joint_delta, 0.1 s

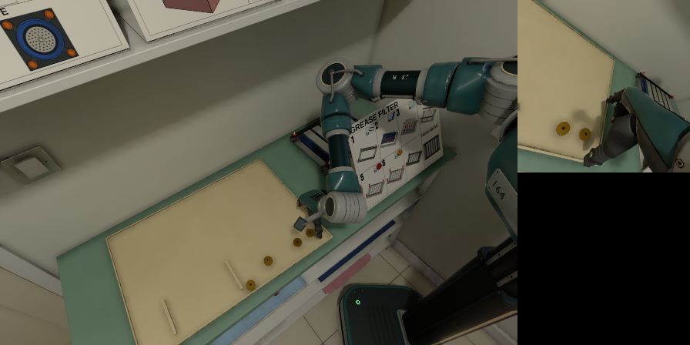R joints 72 38 -113 120 -136 103 -24, 399 -152 933, 0 0 -100, 44 -90 0, 72, tips 16 -12 123, 15 106 124, 6 44 74, -10 40 66, -22 39 60. Torso joints 844. Base. Camera 479 274 1649, 8 -65 -76, -100 -5 -7

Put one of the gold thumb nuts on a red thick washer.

R497499498496497497501481t499516502i500488502m500500499r500500500l500500500 B500500500
